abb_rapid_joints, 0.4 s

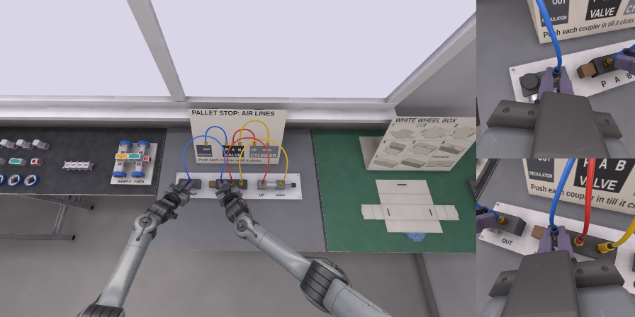R joints 9 -1 -58 54 20 -16 22, 458 71 88, 69 32 -64, 42 -91 0, 13. L joints -9 14 -8 72 -20 -8 3, 458 221 89, 70 -33 -64, -43 -90 0, 13. Torso joints 764. Base. Head 0 69. Camera 216 0 1021, 36 0 -93, 0 -100 0
T_ROB_R: MoveAbsJ [9.4,-1.0,-57.7,53.7,19.7,-15.6,22.4], vmax, fine, tool0;
T_ROB_R: g_MoveTo 12.5;
T_ROB_L: MoveAbsJ [-9.0,13.8,-7.8,71.8,-19.5,-8.5,2.8], vmax, fine, tool0;
T_ROB_L: g_MoveTo 12.5;
Set_torso [763.5];
Set_base [0.0,0.0,0.0];
Set_head [0.1,68.7];

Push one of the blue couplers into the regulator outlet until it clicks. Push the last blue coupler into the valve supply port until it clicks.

T_ROB_R: MoveAbsJ [9.6,-2.0,-57.6,50.9,19.7,-14.0,22.8], vmax, fine, tool0;
T_ROB_R: g_MoveTo 0.0;
T_ROB_L: MoveAbsJ [-8.4,13.6,-8.1,69.8,-19.4,-7.5,2.4], vmax, fine, tool0;
T_ROB_L: g_MoveTo 0.0;
Set_base [0.1,0.0,0.0];
Set_head [0.0,68.7];
